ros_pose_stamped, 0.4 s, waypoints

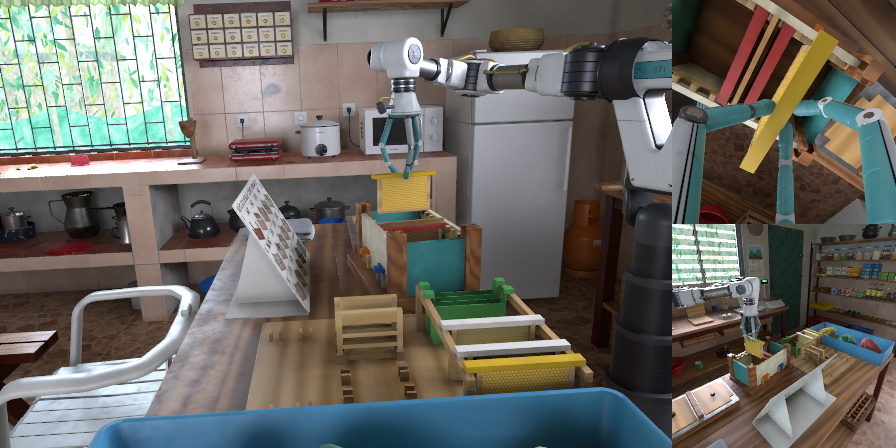R 372 -448 278, 0 0 -100, -21 -98 0, 18, tips 0 -16 200, 12 9 199, -12 9 199. Base. Camera 1018 672 496, -36 -90 -26, -92 38 -4
pose: {position: {x: 0.3716, y: -0.4483, z: 0.2783}, orientation: {x: 0.994, y: -0.105, z: 0.000, w: 0.002}}
gripper: {position: 0.0183}
thumb: {thumb_x: 0.0000, thumb_y: -0.0159, thumb_z: 0.2002}
index: {index_x: 0.0123, index_y: 0.0092, index_z: 0.1992}
middle: {middle_x: -0.0120, middle_y: 0.0093, middle_z: 0.1993}
base: {forward: 0.0000, left: 0.0000, turn_left: 0.000}

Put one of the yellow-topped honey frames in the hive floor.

pose: {position: {x: 0.3697, y: -0.4481, z: 0.2225}, orientation: {x: 0.994, y: -0.105, z: 0.004, w: -0.012}}
gripper: {position: 0.0033}
thumb: {thumb_x: 0.0000, thumb_y: 0.0040, thumb_z: 0.1932}
index: {index_x: 0.0075, index_y: -0.0042, index_z: 0.1954}
middle: {middle_x: -0.0067, middle_y: -0.0042, middle_z: 0.1954}
base: {forward: 0.0001, left: 0.0001, turn_left: 0.000}
